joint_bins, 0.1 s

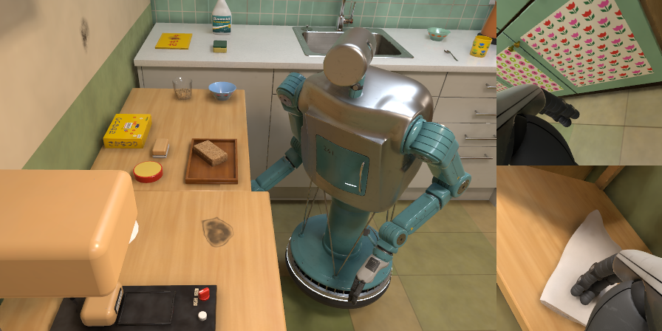R joints -7 -2 20 83 8 -20 2, 314 -361 322, -3 1 -100, 90 -42 -3, 51, tips 15 16 124, 24 81 126, 7 82 126. L joints -28 11 -9 120 -14 -35 23, 290 220 448, 0 0 -100, -100 0 0, 96, tips 15 12 123, 21 -106 124, 4 -106 125. Torso joints 86. Camera 1169 469 1519, -61 -54 -58, -68 73 3

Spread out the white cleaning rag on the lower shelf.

124 127 126 126 124 141 134 125 128 128 128 128 128 128 128 128 128 128 128 128 128 128 128 128 255 128 128 128 128 128 128 128 128 128 128
